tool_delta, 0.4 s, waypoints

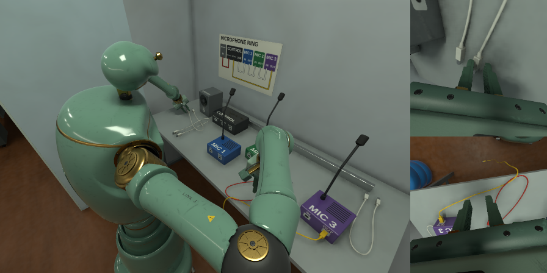R 169 508 368, 0 100 0, -68 0 74, 27. L -153 684 1239, 38 87 33, -83 47 -30, 19. Base. Camera 1507, -1 60 80, 100 2 0

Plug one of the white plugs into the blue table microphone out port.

R500500500 L501497508499500500499 B500500500
